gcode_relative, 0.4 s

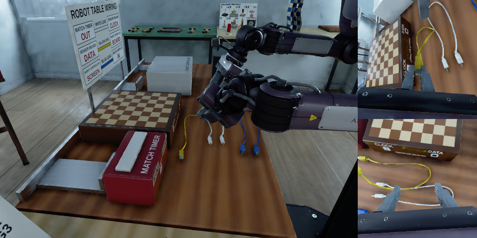R 447 -138 896, 49 12 -86, 25 -97 0, 72. L 471 27 893, 44 -62 -65, -74 15 -65, 12. Base. Camera 459 613 1216, 12 -86 -50, -99 -14 -1

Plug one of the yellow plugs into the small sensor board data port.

T1 G91 G1 X-3.9 Y7.3 Z10.8 A0.0 B0.0 C3.9 S62.6
T2 G91 G1 X-1.8 Y-23.0 Z3.7 A-4.4 B-10.0 C-5.8 S0.0
